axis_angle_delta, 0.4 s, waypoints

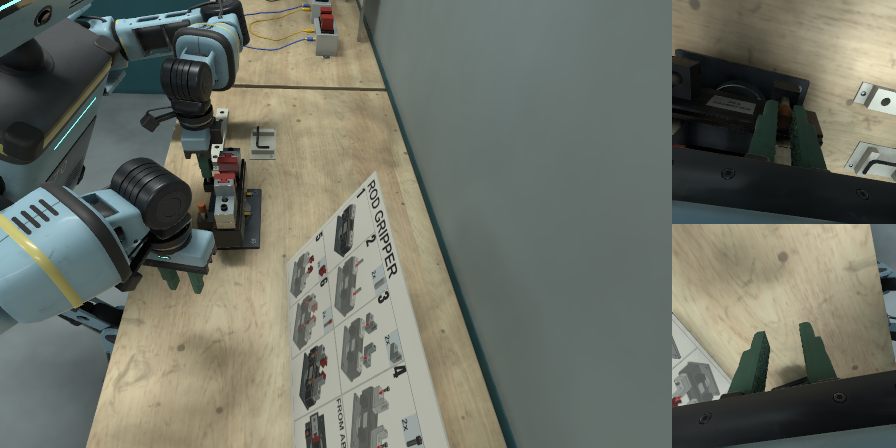R 440 -281 127, 0 0 -100, -100 9 0, 30. L 396 22 105, 1 0 -100, -14 99 0, 13. Base. Camera 649 -618 694, 4 65 -75, 100 3 9

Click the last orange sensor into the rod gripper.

right position: 0.1 0.0 0.0; rotation: 0.08 1.00 0.06 0.1
left position: 0.0 0.0 -0.6; rotation: 0.28 0.83 -0.48 0.3; gripper: 0.0
base: 0.0 0.0 0.0
